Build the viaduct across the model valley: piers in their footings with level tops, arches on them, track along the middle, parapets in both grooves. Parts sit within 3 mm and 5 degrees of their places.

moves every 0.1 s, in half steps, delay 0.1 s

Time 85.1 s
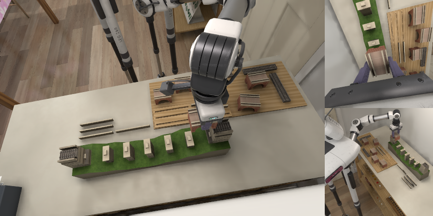C561 R515618301500600501486499599050e543576386

R496552494
R500532498
R500516500
R500508500
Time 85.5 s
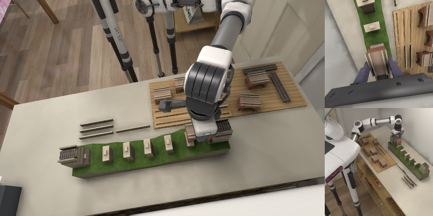C561 R514629299500600500486500599050e544581383

hold
hold
R500500500
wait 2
R508504501
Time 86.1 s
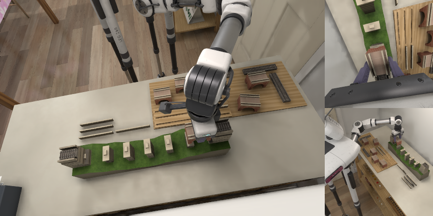C561 R514631299500600500486500599050e544582383

R516508503500502502500
R516512503
R508510501
R502508500
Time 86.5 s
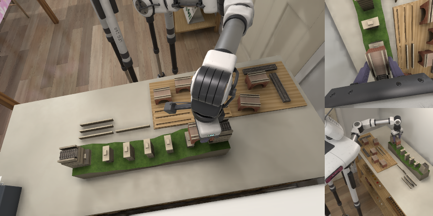C561 R516633299499600500486500599050e545583385

R502508500
R502508500
R502510500
R502510500
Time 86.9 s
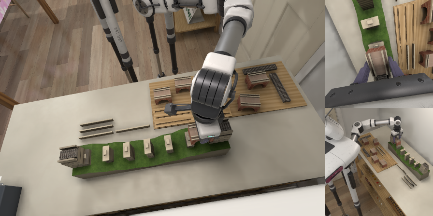C561 R516634299499600500486500599050e545584384

R502510500
R502508500
R502508500
hold
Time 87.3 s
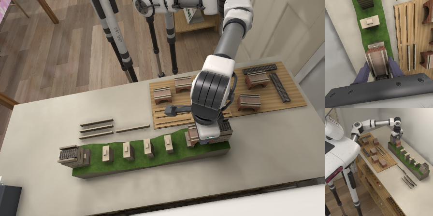C561 R516636299499600500486500599050e546585385

hold
hold
R502504500498500500514
R502504500498500500510
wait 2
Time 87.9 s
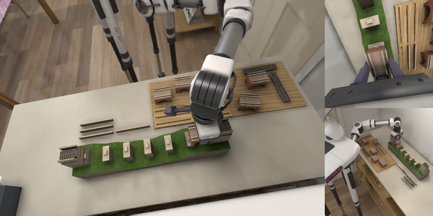C561 R516636299500600499486501599050e546585385

hold
hold
R498490500
R498470500
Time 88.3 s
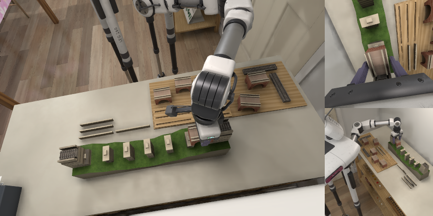C561 R516637299500600499486501599060e546585385

R508450506500502500500
R521432517500504500500
R544436535502506500500
R567460552502510500500
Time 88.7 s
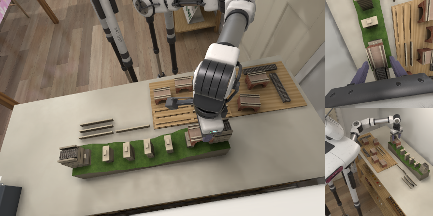C561 R518627301499600499488501599060e546581387

R582486565500514500500
R588504570500514500500
R588516568500514500500
R586524566502514498500
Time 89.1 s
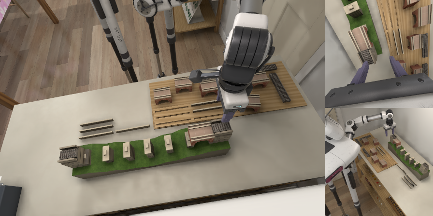C561 R534622313499600499496501600060e553580401

R584532565502514498500
R582538565502512500500
R578548561500512500500
R571562555500512500500
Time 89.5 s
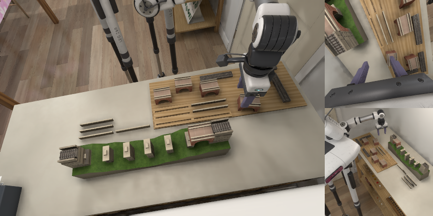C561 R552629327499600500506500600060e560584416

R559572546500508498500
R544576533502506498500
R527566520
R511552509
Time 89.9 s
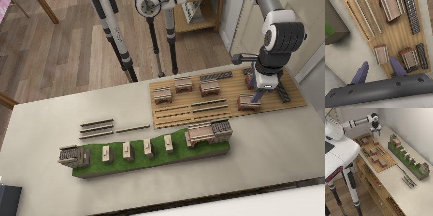C561 R565643336500600500513500599060e564592427

R504534502
R502518500
hold
R500502500
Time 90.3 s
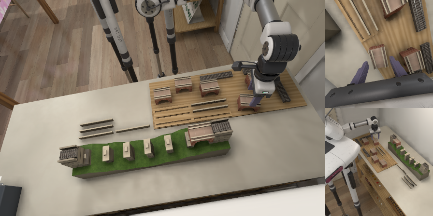C561 R566651337500600500514500599060e564596428

hold
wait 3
R500510500
R502520500
R502528498
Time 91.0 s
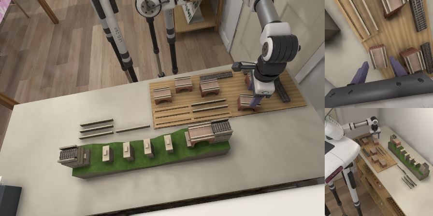C561 R566651337500600500514500599060e564597428

R502528498
R500524500
R500520500
R500514500
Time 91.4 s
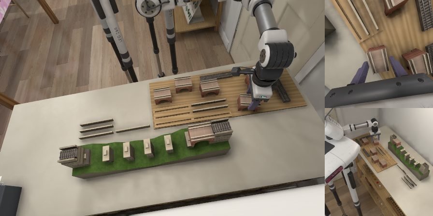C561 R566657337500600500514500599060e565599428

R500508500
R500504500
hold
hold
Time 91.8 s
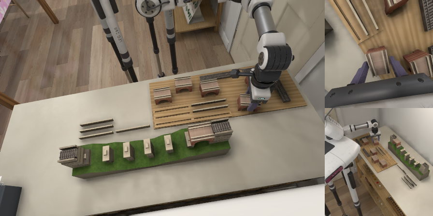C561 R566660337500600500514500599060e565600428

hold
hold
R500500500500500500495
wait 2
R500500500500500500495
R500500500500500500495
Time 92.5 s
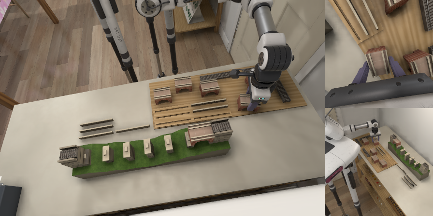C561 R566660337500600500514500599055e565600428

R500500500500500500495
R500500500500500500495
hold
R500490500
R498472500
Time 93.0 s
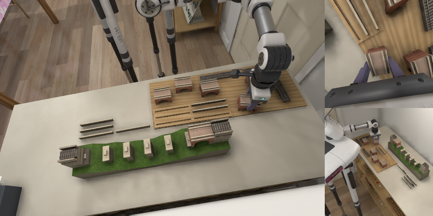C561 R566660337500600500514500599050e565600428

R496448498
R492428495
R483412491500498500500
R471404484
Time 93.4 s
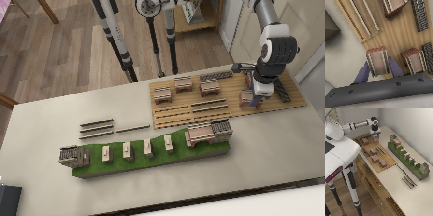C561 R566650337500600500513500599050e564596427

R459406477500496500500
R448414469500494500500
R436426462500492500500
R427436457500492500500
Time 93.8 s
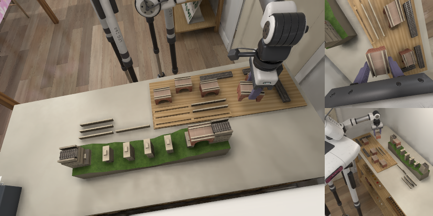C561 R558631332500600500510500599050e561585422

R421446453500490500500
R417456451500490502500
R413466448500490502500
R411474448500490500500
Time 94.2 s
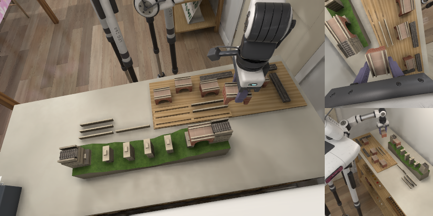C561 R542619323500600500504500600050e556578410

R409480446498490500500
R409484446498490500500
R409492446500490500500
R409500446500490500500
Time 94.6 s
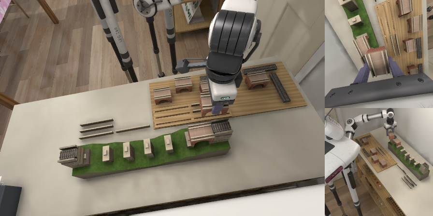C561 R523614312500600500496500600050e549574396

R411514446500490502500
R415532448498490502500
R429550457498492500500
R452560471498494500500
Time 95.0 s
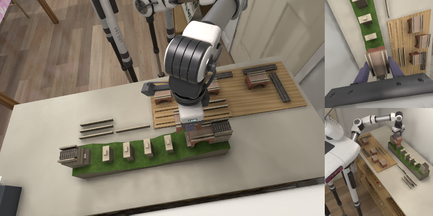C561 R504617301500600501489499599050e539574382

R473558482
R490546493500498500500
R496530498
R498516500
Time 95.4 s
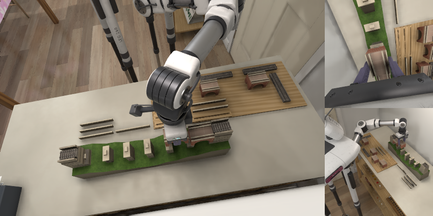C561 R497629296500600500485500599050e537579377

R500508500
hold
hold
hold
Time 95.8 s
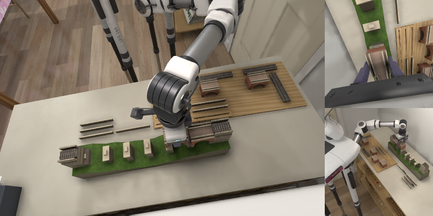C561 R496631296500600500485500599050e537580377

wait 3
R506502500500500502500
R512506501
R512508501
R508506501
R504506500
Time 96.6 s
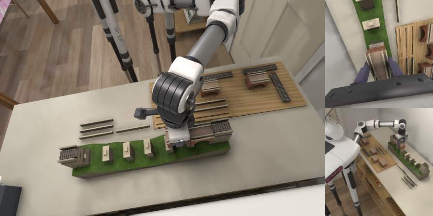C561 R498633296499600500485500599050e538581377

R502506500
R500508500
R500510500
R500510500
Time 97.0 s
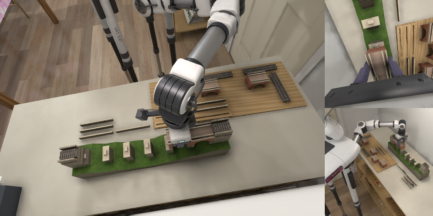C561 R499634296499600500485500599050e539582378

R500510500
R500508500
R500506500
hold
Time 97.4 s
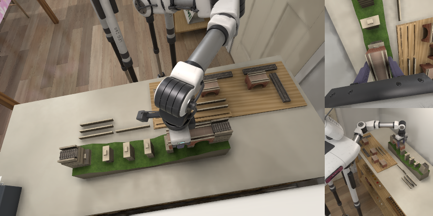C561 R499636296499600500485500599050e539583377

hold
hold
R500502500500498500514
R500502500500498500510
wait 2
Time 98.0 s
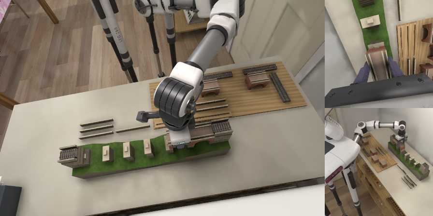C561 R499636297500600500485500599050e539583377

hold
hold
R500490500
R500472500
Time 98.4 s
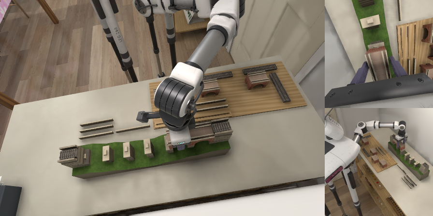C561 R499637297500600500485500599060e539583377

R497450510
R492434526500502500500
R485446551
R477482579500502500500
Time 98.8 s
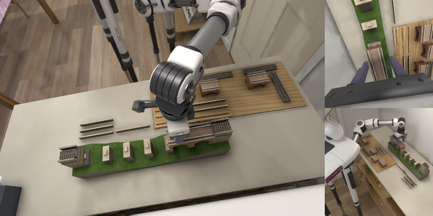C561 R498627299500600500485500599060e539578379

R472518594
R472542596500502500500
R472554594
R472558592502502500500
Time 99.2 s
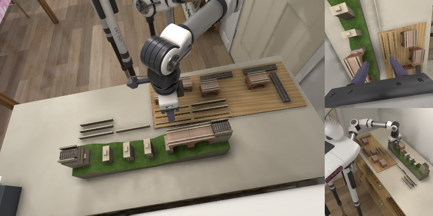C561 R492630319500600499486501599060e546576390

R472560590
R472562588502502500500
R475560585
R477552577
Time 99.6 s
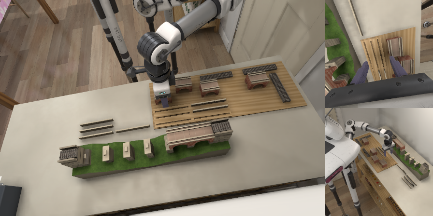C561 R486642338500600500488500599060e552579399

R482542561
R487530543500502500500
R492518526
R495510514
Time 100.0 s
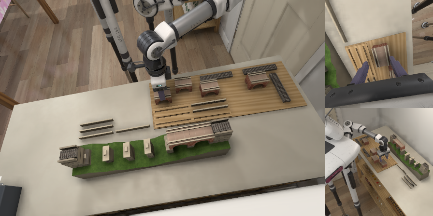C561 R483650350500600500489500599060e555581404

R498504506
hold
R500500502
hold
